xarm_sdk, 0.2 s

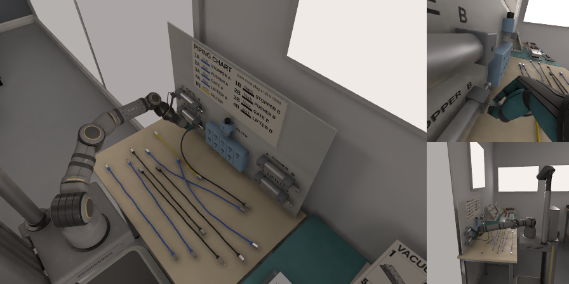R 644 160 86, 59 -3 -81, -7 -100 -1, 2, tips 13 28 104, 13 48 105, 5 37 54. Base. Camera 106 -616 1058, 43 49 -75, 76 -65 1
arm.set_servo_cartesian([643.6, 159.6, 86.2, -179.6, -36.3, -4.0])
arm.set_gripper_position(19)
arm.move_thumb(12.8, 28.4, 103.9)
arm.move_index(13.3, 48.1, 105.5)
arm.move_middle(5.3, 37.5, 53.5)
base.move(0.0, 0.0, 0.0)

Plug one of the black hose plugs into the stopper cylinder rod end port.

arm.set_servo_cartesian([640.8, 160.4, 85.6, -179.5, -36.3, -4.1])
arm.set_gripper_position(0)
arm.move_thumb(14.3, 31.0, 103.4)
arm.move_index(13.6, 44.4, 104.4)
arm.move_middle(5.3, 37.1, 55.8)
base.move(0.1, -0.1, 0.0)
